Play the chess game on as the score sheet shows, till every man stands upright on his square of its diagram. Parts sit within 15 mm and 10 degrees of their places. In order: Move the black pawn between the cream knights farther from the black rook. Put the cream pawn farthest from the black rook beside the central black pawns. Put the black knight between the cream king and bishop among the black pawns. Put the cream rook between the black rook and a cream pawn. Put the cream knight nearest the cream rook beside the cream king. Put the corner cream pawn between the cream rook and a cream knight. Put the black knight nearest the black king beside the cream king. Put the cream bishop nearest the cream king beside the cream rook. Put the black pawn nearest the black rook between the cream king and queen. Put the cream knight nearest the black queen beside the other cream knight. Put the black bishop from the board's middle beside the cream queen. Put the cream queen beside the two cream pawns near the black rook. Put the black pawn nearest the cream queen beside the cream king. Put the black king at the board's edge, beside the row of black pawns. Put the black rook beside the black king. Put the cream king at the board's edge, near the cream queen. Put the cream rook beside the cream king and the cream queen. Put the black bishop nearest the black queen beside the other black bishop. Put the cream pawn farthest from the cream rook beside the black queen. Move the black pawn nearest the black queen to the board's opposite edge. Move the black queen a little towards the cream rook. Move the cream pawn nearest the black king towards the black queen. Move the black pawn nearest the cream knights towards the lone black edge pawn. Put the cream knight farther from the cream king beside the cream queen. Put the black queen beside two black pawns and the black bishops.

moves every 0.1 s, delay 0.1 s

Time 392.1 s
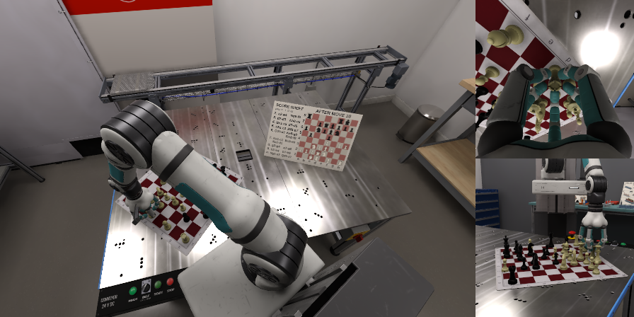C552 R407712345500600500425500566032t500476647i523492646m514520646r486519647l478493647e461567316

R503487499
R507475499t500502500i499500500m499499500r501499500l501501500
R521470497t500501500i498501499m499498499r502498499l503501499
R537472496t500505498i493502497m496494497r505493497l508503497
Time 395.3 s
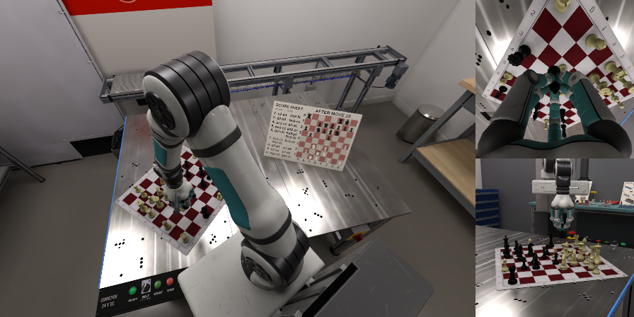C552 R448695353500600500430500572010t500486646i512496647m508510647r492510647l488496646e487545317

R504494548500509500500
R505498549500509500500
R505501548501508500500
R505507547501508500500
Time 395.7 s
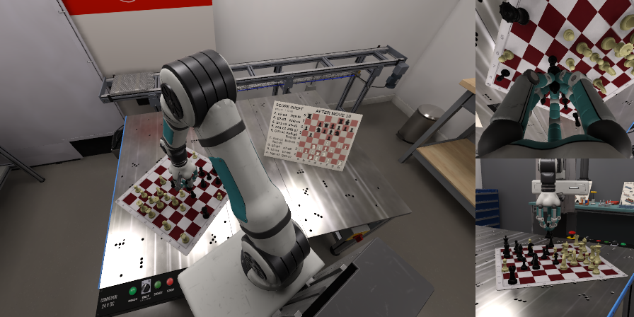C552 R449694374500600500440500580010t500486646i512496647m508510647r492510647l488496646e489550326

R505514544501508500500
R504525535501506500500
R503533525501504500500
R502532513500503500500
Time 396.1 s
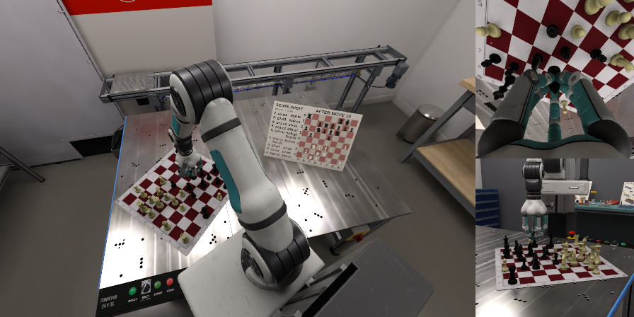C552 R450705390500600500448500585010t500486646i512496647m508510647r492510647l488496646e486561338

R502524504
R501513499
hold
hold
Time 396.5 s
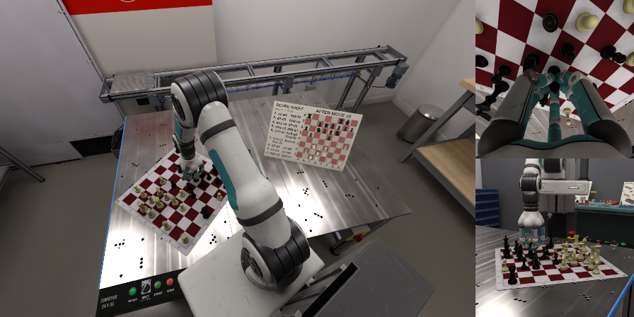C552 R451712391500600500449500586010t500486646i512496647m508510647r492510647l488496646e485566341

hold
R501502500t500508496i488504493m493490493r508490493l511503494
R501504500t500503499i496502498m497497498r503496498l504501498
R501503500t500499500i501500500m500501500r500501500l499500500
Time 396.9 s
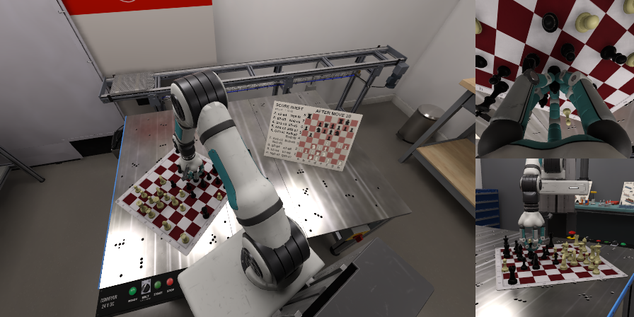C552 R451713391500600500449500586010t500486647i513496647m508510647r492510647l487496646e484567342

hold
R501500499m501501500r500501500
Rt500499500i501500500r499501500l499500500
Rt500497500i503499500m502502500r498503500l497499500
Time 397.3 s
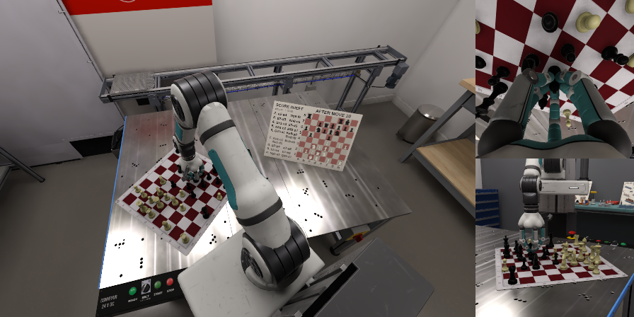C552 R451713391500600500449500586014t500485647i514496647m509512647r491512647l486496647e484567342

Rt500492499i508497499m505506499r495507499l493498499
Rt500492500i510497499m505507500r494509499l492497500
Rt500495500i506498499m503505500r496506499l495498500
R501497500t500499500i502499500r499502500
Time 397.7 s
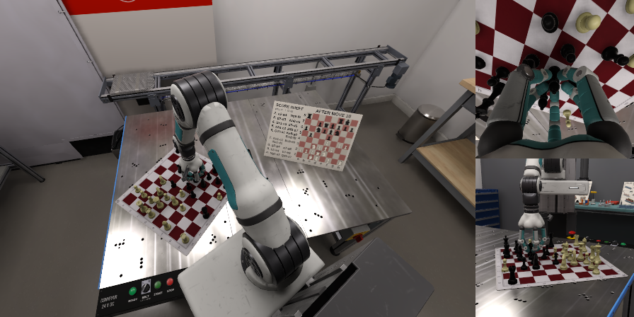C552 R451713391500600500449500586029t500477646i522493646m513517647r486519646l479493646e484567342

R501489500t500501500
R501479501t500502500m499499500l501500500
R500469507t500501500l501500500
R499465516t500503499i495502498m496495498r503496498l505502498
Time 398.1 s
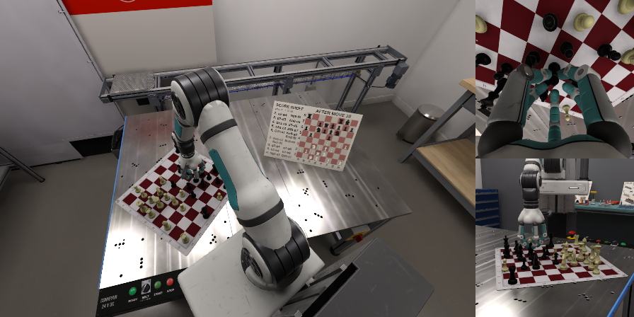C552 R450705392500600500449500586028t500478646i521493646m513517647r487518646l479493646e486563339

R497476529t500501500i499500500m499499500r501499500l501500500
R495490540500500500500t500501500i499500500m499499500r501499500l501501500
R494498546t500504498i495502497m497495497r503495497l505502497
R493500547t500499500i501500500m500501500r500501500l499500500
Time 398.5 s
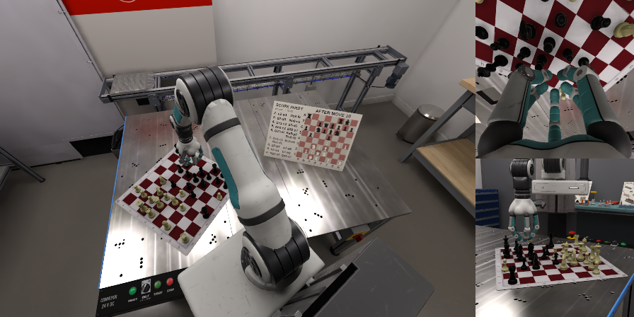C552 R448699409500600500449500586023t500480646i519494645m511515646r488516646l482494646e487567344

R494501545t500503499i496502498m497496498r503496498l504501498
R494502542t500506498i493502497m495494496r505494497l507502497
R496504533t500509496i488504494m493490493r507490494l512504494
R498506523t500497502i504499503m504504503r497503503l496499503
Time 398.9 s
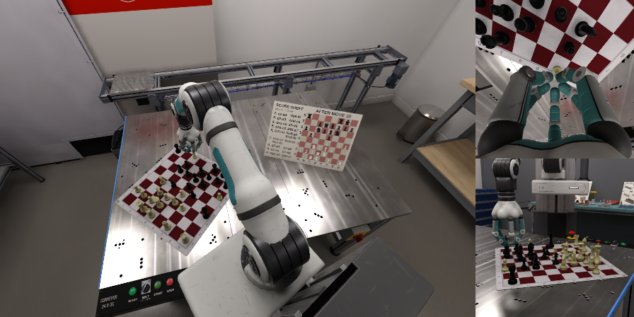C552 R445700426500600499449501586009t500486644i512496642m506509642r493510642l488496642e486581352

R499503511
hold
hold
Rm501502500
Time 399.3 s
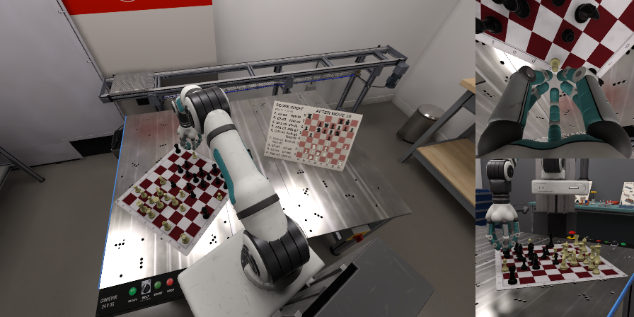C552 R445701429500600500449500586023t500480647i519494647m512515647r488516647l481494647e486583354

Rr500501500
hold
hold
R500499499
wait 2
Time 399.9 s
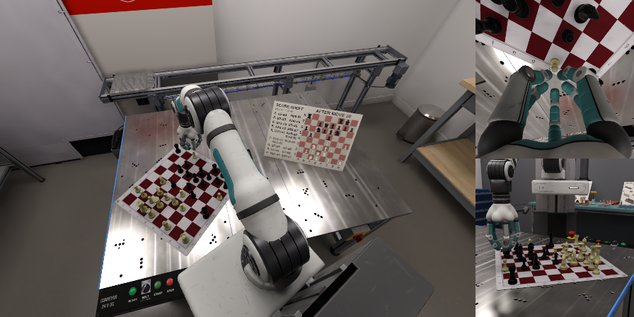C552 R444701429500600500449500586025t500480647i520494647m512517646r488517647l481494647e486583353

hold
R501511500
R501523499
R501527499
R501523500t500502500i498500500m499499500r501498500l502500500
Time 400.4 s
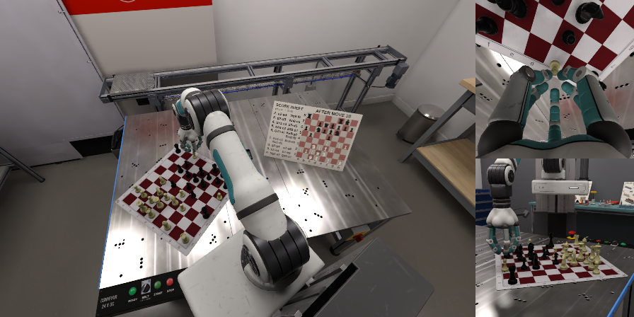C552 R444708429500600500449500586025t500480647i520494647m512517646r488517647l481494647e485589355

R501517499t500506500i495501500m497496500r503496500l505501500
R501510499r503495500
R501504499t500506500i495502500m497496500r503495500l505502500
Rt500506500i495502500m497496500r504495500l505502500
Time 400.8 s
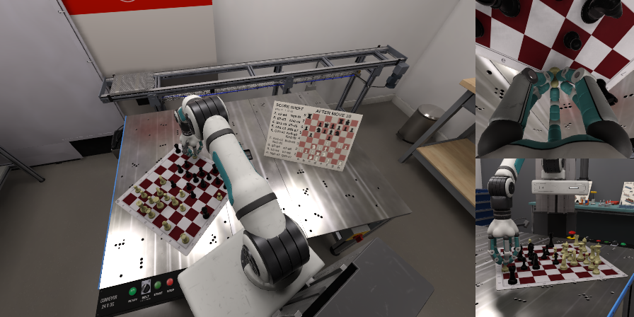C552 R444715429500600500449500586016t500485647i516495647m510514647r490513647l485495647e484592356

R501499500t500506500i495502500m497496500r504495500l505502500
Ri494502500m497496500r504495500l506502500
R501497499t500500499i498500499m500500499r501499499l506502499
R501488497t500506496i494502496m496495496r504494495l506502496
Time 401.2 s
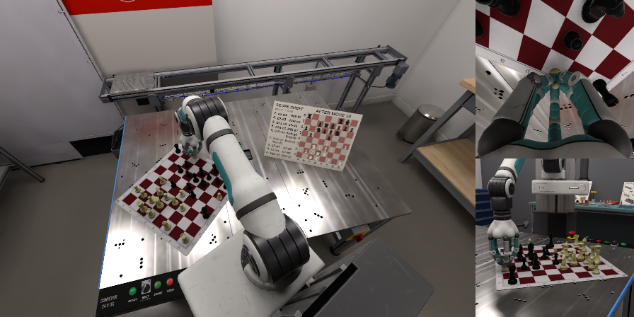C552 R444715429500600500449500586010t500488648i513496648m509511648r492511649l488496648e484592356

R502476493500501500500t500510494i488504492m493490493r508489491l511504492
R504465482500503500500t500514493i483505489m489486490r511484489l515505489
R506460471500504500500t500513493l515505490
R508463462500505500500i484505490
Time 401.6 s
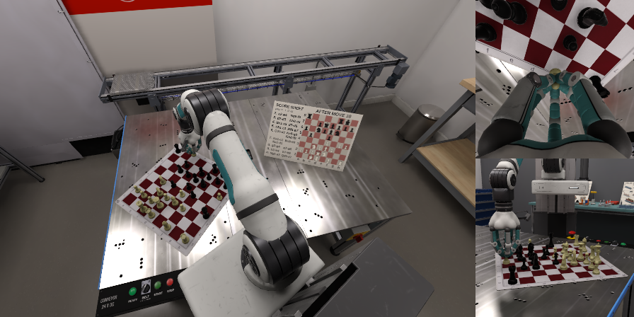C552 R445703424500600500452500588008t500490647i512497647m508511647r493510647l490497647e486577350

R510471455500506500500
R510479450499507500500
R510485448499508500500
R511492447499508499500
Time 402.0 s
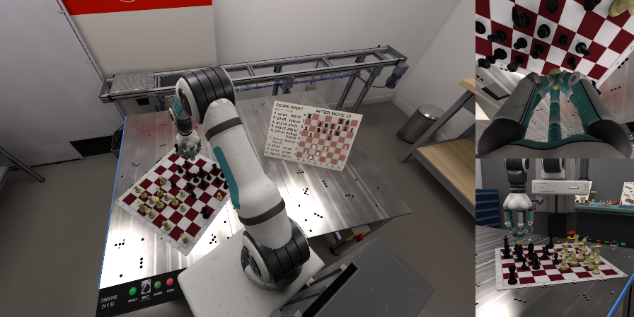C552 R449692404500600501460499592008t500490647i512497647m508511647r493510647l490497647e490559338

R511497446499507499500
R511503447499507500500
R511509448499508500500
R511516450499508500500
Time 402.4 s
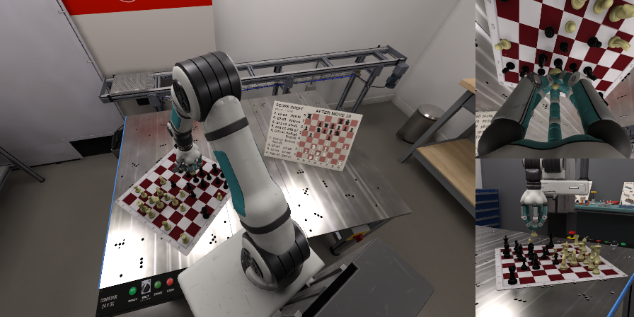C552 R453692381500600501471499596008t500490647i511497647m508511647r493510647l490497647e491550327

R510522452500507500500
R509530458500506500500
R508536465499505500500
R506534478
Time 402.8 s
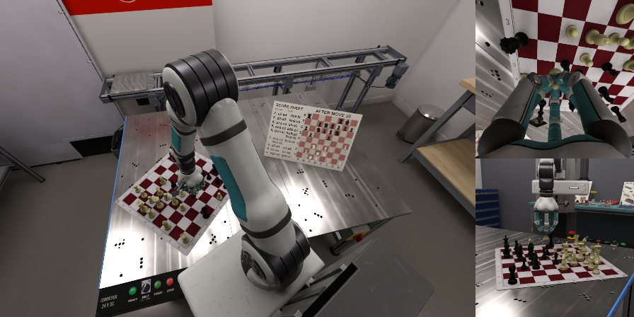C552 R457704361501600501481500598008t500490647i511497647m508511647r493510647l490497647e486551326

R504527489500501501500
R502515496
hold
R501499500500500500500
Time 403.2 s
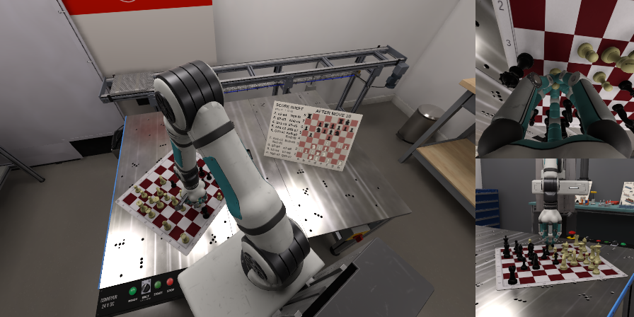C552 R458714356500600500483500599008t500490647i511497647m508511647r493510647l490497647e483556329

hold
hold
R501502500t500509495i488504493m493489493r508489492l511504493
R501505500t500503499i496501498m497496498r503496498l504501498
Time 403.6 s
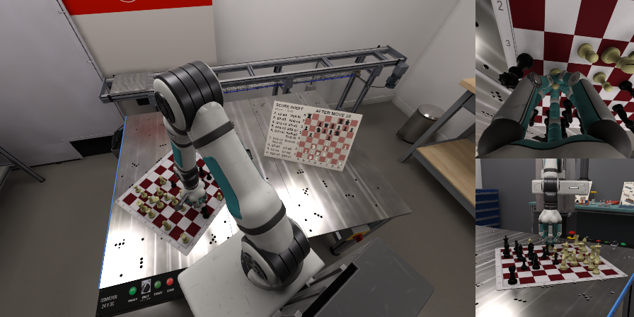C552 R458714357500600500483500599008t500490647i511497647m508511647r493510647l490497647e483556329

Rt500499500i501500500m500501500r500501500l499500500
hold
Rm500501500r499501500
Rt500499499i501500499m500501499l499500499
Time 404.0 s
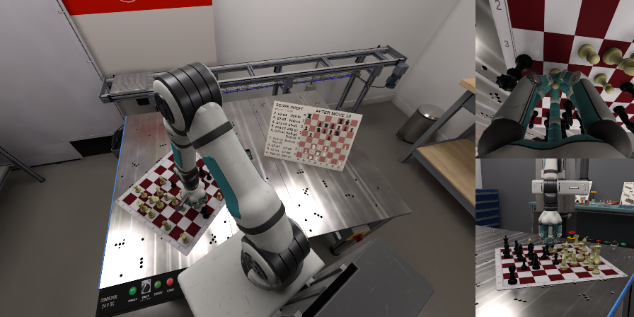C552 R458715357500600500483500599011t500488647i513496647m509512647r492511648l488496647e482557330

Rt500497499i503499499m502502499r498502499l497499499
Rt500492499i507498499m504506499r496505499l493498499
Rt500491500i507497500m505506500r495507499l492497500
Rt500494500i504498500m503504500r497505499l495498500
